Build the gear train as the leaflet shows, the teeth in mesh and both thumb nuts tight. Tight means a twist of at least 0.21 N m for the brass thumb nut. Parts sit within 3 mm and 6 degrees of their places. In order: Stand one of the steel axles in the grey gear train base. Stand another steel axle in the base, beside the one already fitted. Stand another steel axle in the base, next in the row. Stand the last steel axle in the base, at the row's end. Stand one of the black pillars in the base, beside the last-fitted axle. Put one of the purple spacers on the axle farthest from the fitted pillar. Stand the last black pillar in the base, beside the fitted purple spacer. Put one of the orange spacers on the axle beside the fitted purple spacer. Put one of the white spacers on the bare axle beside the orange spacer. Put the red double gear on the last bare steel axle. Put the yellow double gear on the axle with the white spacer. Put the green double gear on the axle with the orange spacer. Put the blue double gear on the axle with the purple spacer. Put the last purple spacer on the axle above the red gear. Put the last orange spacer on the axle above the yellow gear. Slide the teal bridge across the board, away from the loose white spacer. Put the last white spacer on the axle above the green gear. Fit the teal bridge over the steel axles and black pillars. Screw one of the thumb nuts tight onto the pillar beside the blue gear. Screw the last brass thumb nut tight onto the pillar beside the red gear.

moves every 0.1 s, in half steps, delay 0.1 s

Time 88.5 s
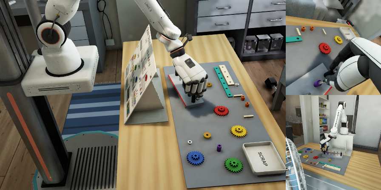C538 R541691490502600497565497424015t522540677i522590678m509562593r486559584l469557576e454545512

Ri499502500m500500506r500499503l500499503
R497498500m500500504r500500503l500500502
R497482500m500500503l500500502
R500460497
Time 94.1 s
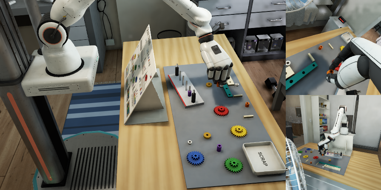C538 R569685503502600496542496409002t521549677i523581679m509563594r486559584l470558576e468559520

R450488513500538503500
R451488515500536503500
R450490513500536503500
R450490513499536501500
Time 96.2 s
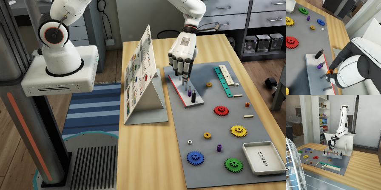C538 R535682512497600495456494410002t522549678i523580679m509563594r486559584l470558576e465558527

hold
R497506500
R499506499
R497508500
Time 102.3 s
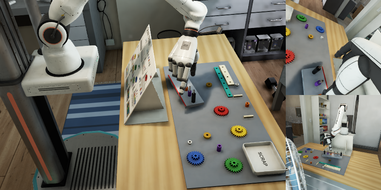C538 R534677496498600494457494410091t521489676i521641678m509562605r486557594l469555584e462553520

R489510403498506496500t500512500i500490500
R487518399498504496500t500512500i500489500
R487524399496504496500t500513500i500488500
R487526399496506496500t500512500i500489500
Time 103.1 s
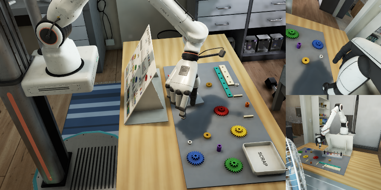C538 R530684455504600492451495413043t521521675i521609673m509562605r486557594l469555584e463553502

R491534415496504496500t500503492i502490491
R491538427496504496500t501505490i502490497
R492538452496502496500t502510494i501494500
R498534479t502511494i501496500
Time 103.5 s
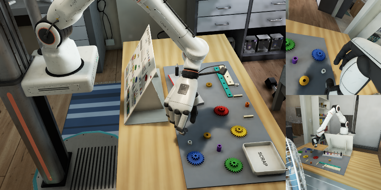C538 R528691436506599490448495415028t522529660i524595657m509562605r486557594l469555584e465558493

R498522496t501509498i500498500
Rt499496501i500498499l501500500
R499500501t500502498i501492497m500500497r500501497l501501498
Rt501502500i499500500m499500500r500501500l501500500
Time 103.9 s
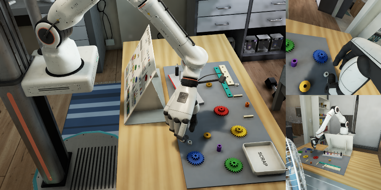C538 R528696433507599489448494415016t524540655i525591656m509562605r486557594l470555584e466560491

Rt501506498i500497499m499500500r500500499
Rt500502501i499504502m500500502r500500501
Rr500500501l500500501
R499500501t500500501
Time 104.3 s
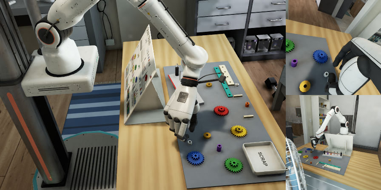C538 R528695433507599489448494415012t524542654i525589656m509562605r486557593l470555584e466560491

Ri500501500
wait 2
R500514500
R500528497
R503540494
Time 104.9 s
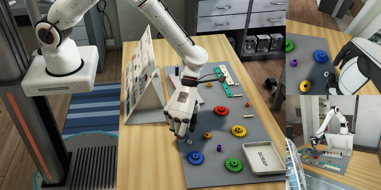C538 R528696433507599489448494415013t524542655i525591657m509562605r486557594l470555585e467561491

R504542496
R501536499
R499526501t500503500i500497500
R497516500t500505500i500495500
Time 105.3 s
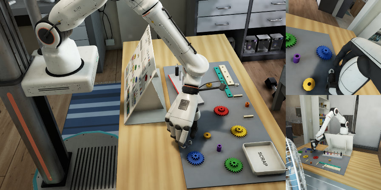C538 R529705433507599489448494415013t524542655i525591657m509562605r486557594l470555585e471567490

Rt500505500
R500502500i501495500
Rt500502500i501495500
R499502501t500502500i501495500
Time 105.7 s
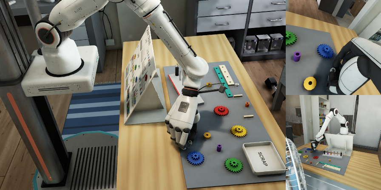C538 R529707432507599489448494415006t524547655i525586657m509562605r486557594l470555585e471568489

R497502500t500503500i500495500
Rt500504500i500498500
Rt500500499i500499499r500500499l500500499
Rt500501498i500498498m500500496r500500496l500501497
Rt500502498i500496498l501500496
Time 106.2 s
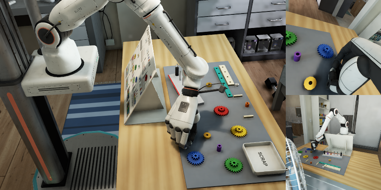C538 R529707433507599489448494415001t524549655i526582657m509562605r486557594l470555585e471568489

Rt500503499m500500495r500500496l501501496
R499500501m500500495r500500496l500501497
R499494501l500501497
R499482501m500500497r499501497
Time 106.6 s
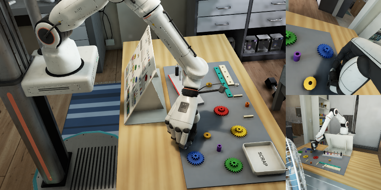C538 R529707432507599489448494415001t524549654i526581656m509562599r486557589l470557580e471568489

R499464501
R498442509
R498426520
R499434551
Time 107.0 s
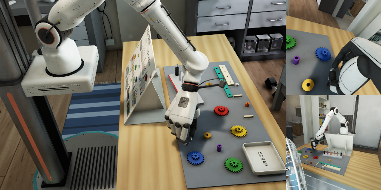C538 R529699433507599488448494415001t524549654i526581656m509562597r486558586l470557578e468563491

R499454581
R501476599
R503488606501498501500
R503494606
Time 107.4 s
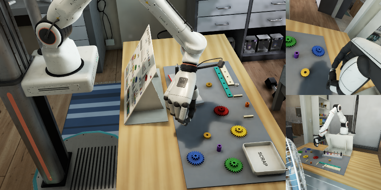C538 R529688448508599488448494415001t524549654i526581656m509562596r486558586l469557578e464555499

R503492606501498501500
R502492605
R503490603501498501500
R503490603
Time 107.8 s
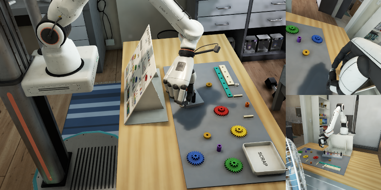C538 R530685471507599488449493414001t524549654i526581656m509562596r486558586l469557578e463553510

R503492606503498500500
R504492605
R503492603503498500500
R503494600
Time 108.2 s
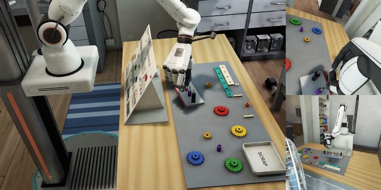C538 R531683494508599488450493414001t524549654i526581656m509562596r486558586l469557578e462552521

R501494599501498501500
R500502592
R501512582503498500500
R502526551
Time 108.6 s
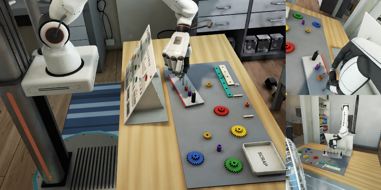C538 R532682518507599488451493413001t524549654i526581656m509562596r486558586l469557578e462556533

R502532521
R500524503
hold
R499502499
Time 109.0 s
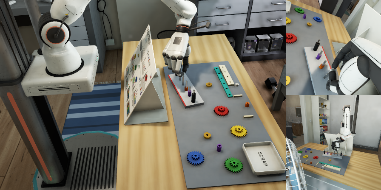C538 R532686523507599488451493413001t524549654i526581656m509562596r486558586l469557578e464559534

hold
hold
hold
R500500497
R498500496
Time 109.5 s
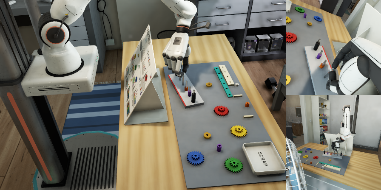C538 R532687523508599489452494413001t524549654i526581656m509562596r486558586l469557578e464558534

hold
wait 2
R499502499
R499506499
R500510497499500499500
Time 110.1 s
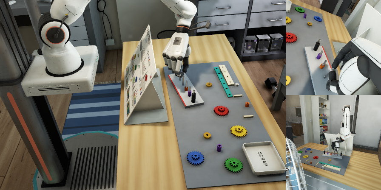C538 R532687522508599489452494413001t524549654i526581656m509562596r486558586l469557578e464558534

R499510499
R497510500
R497508500
R497508497
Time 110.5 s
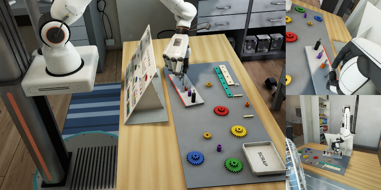C538 R532689522508599488452494413001t524549654i526581656m509562596r486558586l469557578e465560535

R500508497
R500510497
R499510499
R497512497
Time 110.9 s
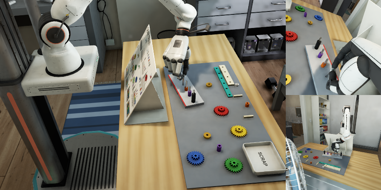C538 R533690522508599488451494413001t524549654i526581656m509562596r486558586l469557578e465561535

R499512499
R499512499
R499510499
R499512499
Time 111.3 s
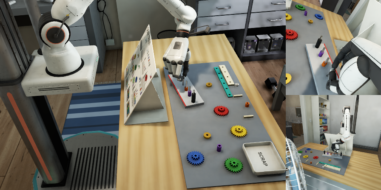C538 R533692522508599488452494413001t524549654i526581656m509562596r486558586l469557578e466562535

R499512499
R499512499
R499512499
R499512499
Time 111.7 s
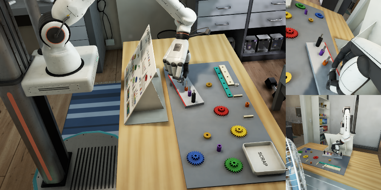C538 R533695522508599488451493413001t524549654i526581656m509562596r486558586l469557578e467563535

R497512497
R497512497
R497512497
R499512499
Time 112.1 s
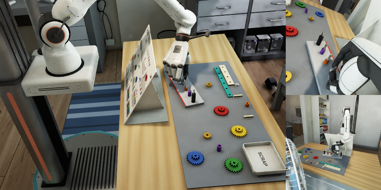C538 R532697522508599488452494413001t524549654i526581656m509562596r486558586l469557578e468565536

R499512499
R499512499
R499512499
R499512499
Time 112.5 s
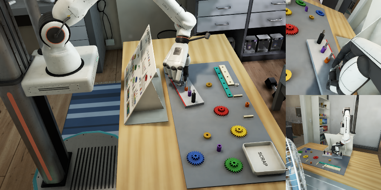C538 R532700522508599488451493413001t524549654i526581656m509562596r486558586l469557578e469566536

R499510499
R499510499t500501500i500499500
R499508499t500499500i500499500
Ri500501500
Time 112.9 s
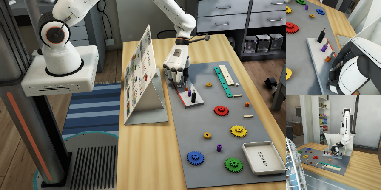C538 R532702522508599488451493413001t524549654i526581657m509562596r486558586l469557578e470567536

Rt500498500i500502500
Rt500498500i500503500
Rt500497500i499503500
Rt500496500i499506500m500500503r500500503l500500502
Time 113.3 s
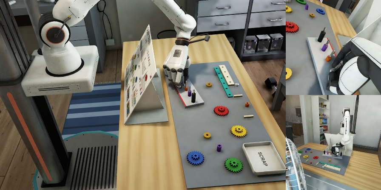C538 R532702522508599488452494413005t524547655i526583657m509562596r486558586l469557578e470568536

Rt500498500m500499505r500499504l501498504
Rm500498505r500498504l501498504
R499500499m499499504r500500503l501499504
R499484499m499500503r500500503
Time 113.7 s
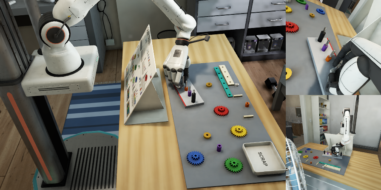C538 R532702522508599488452494413010t524544655i525589657m509561602r486556590l470555582e470568536

R499460499m500501503l500500502
R501434496r500500502
R507418490501498501500m500501502
R520414472
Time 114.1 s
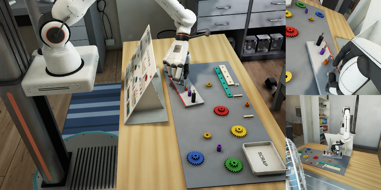C538 R533694522508599488452494413010t524544655i525589657m509561604r486557593l469555584e467562535

R535420453503498503500
R548448433503496506500
R558476420503496506500t501498500i500502499
R563494414503494506500t500493500i499507499
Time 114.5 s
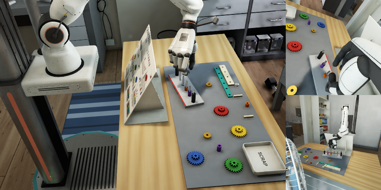C538 R540678514506599491454495411010t524544655i525589657m509562605r486557594l469555584e464556528

R563500414504494504500t500493500i499507500
R564502412503494503500i499505500
R566506411503494503500t500498500
R563516414504494501500
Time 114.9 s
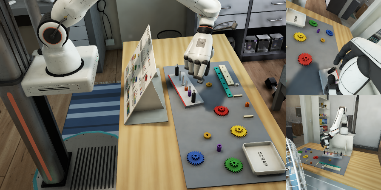C538 R554676496502600495458496409021t524537655i524596657m509562606r486557594l469555584e471563520

R560530420504494501500
R548554436501496501500
R532574456500498500500
R517570475500498497500
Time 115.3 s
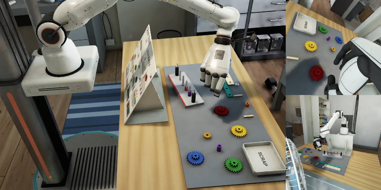C538 R566683479498600498461498408022t524536655i524597656m509562606r486557594l469555584e480578511

R507550490
R500528497
hold
hold
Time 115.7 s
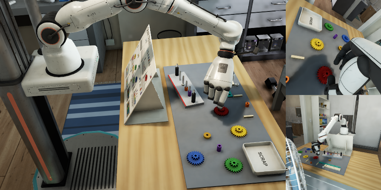C538 R569694476499600499462498407022t524536655i524597656m509562606r486557594l469555584e483586510

R499502501
hold
hold
R499502501
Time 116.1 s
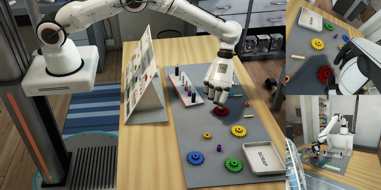C538 R569694476499600498462498407022t524536655i524597656m509562606r486557594l469555584e483586510

hold
hold
hold
R496512499
R494524497
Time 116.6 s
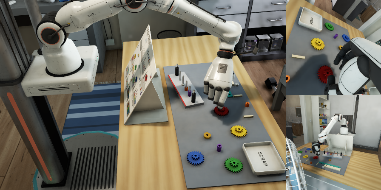C538 R569694476499600498462498407022t524536655i524597656m509562606r486557594l469555584e483586510

R496538499
R499542499
R500538500
R500526500t500504500i500497500
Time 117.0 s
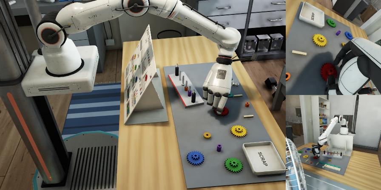C538 R568702476499600498462498407022t524536655i524597656m509562606r486557594l469555584e484590510

R497514500t500507500i500495500
Rt500506500
R497502500t500503500i500495500
R497502500i500495500
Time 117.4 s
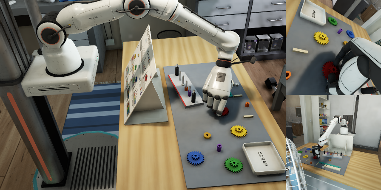C538 R568705476499600498462498407013t524543655i524593657m509562605r486557594l469555584e485592510

Ri500495500
Rt500502500i500495500
Rt500503500i500500499
Rt500500499i500499499
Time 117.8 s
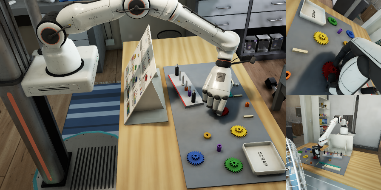C538 R568705476499600498462498407011t524543655i525588657m509562605r486557594l469555584e485592510

Rt501502498i501497498m500500497r500501497l501501498
Rt501503498i501495498m500499495r500500496l501501496
Ri501496499r500500496
Ri500496499m500500495r500500496l501501496
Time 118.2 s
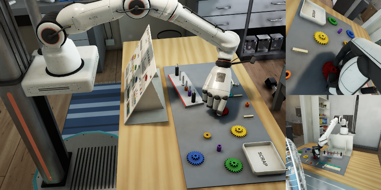C538 R568705476499600498462498407010t525544654i525588656m509561602r486557590l470556581e485592510

Rm500500495r500500496l501501497
Rt500504499r500501496l501501497
R499500499i501496499m500500496r500501496l500501497
R497500497m500500496r500501496l500501497
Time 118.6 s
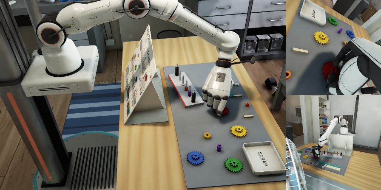C538 R568705476499600498462498407009t525544654i525587656m509561596r486558586l470557577e485592510

hold
Rm500501496r499501497l500501497
hold
Rm500502498r500502498l500501498
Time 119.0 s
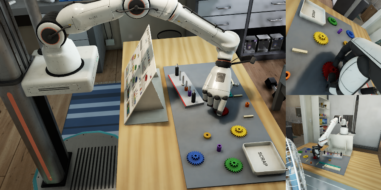C538 R568705476499600498462498407010t524544654i525587656m509562591r486559581l469559573e485592510

R499490499m500502498r500502498
R499474499
R492456509
R477444528
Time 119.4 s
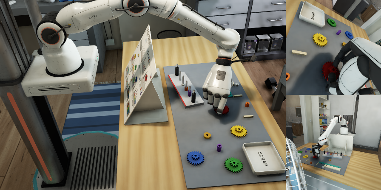C538 R568701476500600498462498407011t524544654i525587656m509564589r486560580l469559572e484590510

R464448551500502500500
R452462570500504500500
R442476580500506503500
R438476582500506503500
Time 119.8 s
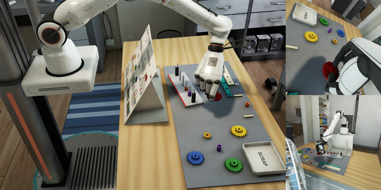C538 R558690490500600498460499408011t524544654i525587656m509564589r486560580l469559572e477573517

R438476582500506503500
R441478582
R444480582500504503500
R447478581501506501500
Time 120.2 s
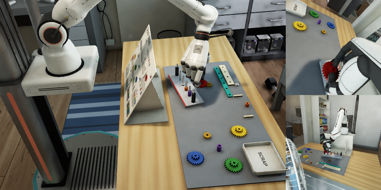C538 R547686506500600498458498409011t524544654i525587656m509564589r486560580l469559572e472565523

R448478580501506501500
R444476582500506503500
R442482580500506503500
R449496573
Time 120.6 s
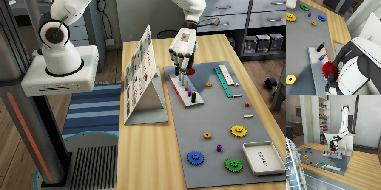C538 R536680524500600497454498411011t524544654i525587656m509564589r486560580l469559572e465559530

R463512553503502503500
R480526528503502503500
R493526507
hold
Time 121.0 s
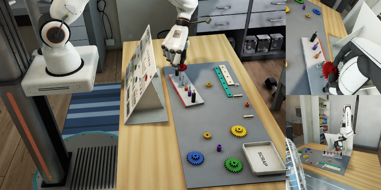C538 R529683533499600498452498412011t524544654i525587656m509564589r486560580l469559572e463557536

R499504499
hold
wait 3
R498500496
hold
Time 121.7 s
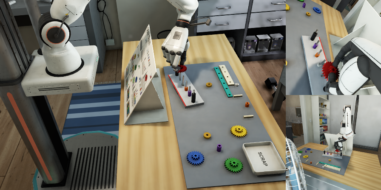C538 R529684534499600498452498412011t524544654i525587656m509564589r486560580l469559572e463558536

hold
hold
R499502499499500501500
R499506499497500503500
R500512500499500504500
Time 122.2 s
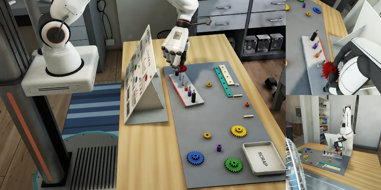C538 R529684533498600498452498412011t524544654i525587656m509564589r486560580l469559572e464559536

R499514499
R497512497
R497508497
R496506499
